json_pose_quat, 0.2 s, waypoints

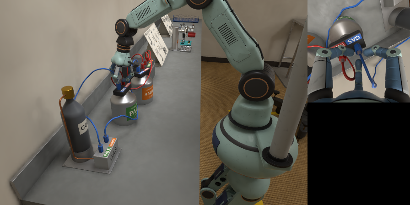R 574 -93 1056, 17 14 -97, 84 50 22, 25, tips 0 -21 133, 18 10 132, -18 10 133. Base. Camera 228 778 1516, 16 -83 -53, -98 -20 1
{"arm": {"position": [0.574, -0.093, 1.056], "rotation": [0.040, 0.489, 0.865, 0.106], "gripper": 0.025, "thumb": [0.000, -0.021, 0.133], "index": [0.018, 0.010, 0.132], "middle": [-0.018, 0.010, 0.133]}, "base": [0.000, 0.000, 0.000]}

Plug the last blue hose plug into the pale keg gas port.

{"arm": {"position": [0.564, -0.099, 1.077], "thumb": [0.000, -0.021, 0.132], "index": [0.018, 0.010, 0.133]}}
